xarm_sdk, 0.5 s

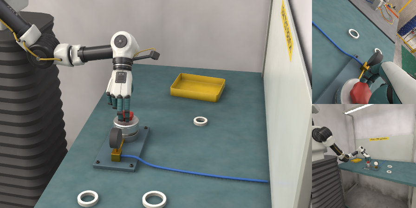R 541 -268 951, 0 1 -100, 14 -99 -1, 41, tips 15 20 124, 24 76 125, 5 75 125, -10 40 59, -21 40 54. Base. Camera 925 -1488 1679, -20 86 -48, 97 23 0
arm.set_servo_cartesian([540.6, -268.0, 950.7, -179.7, 0.0, 8.1])
arm.set_gripper_position(361)
arm.move_thumb(15.2, 19.7, 124.2)
arm.move_index(23.6, 75.9, 125.3)
arm.move_middle(5.2, 75.1, 124.9)
arm.move_ring(-9.6, 40.1, 59.0)
arm.move_little(-21.2, 39.9, 53.8)
base.move(0.0, 0.0, 0.0)

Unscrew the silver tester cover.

arm.set_servo_cartesian([540.7, -268.7, 950.4, -179.9, -0.2, 71.4])
arm.set_gripper_position(229)
arm.move_thumb(18.2, 56.4, 111.2)
arm.move_index(21.7, 54.6, 119.9)
arm.move_middle(5.2, 55.5, 118.0)
arm.move_ring(-9.6, 41.3, 56.3)
arm.move_little(-21.2, 41.0, 51.6)
base.move(0.0, 0.1, 0.0)
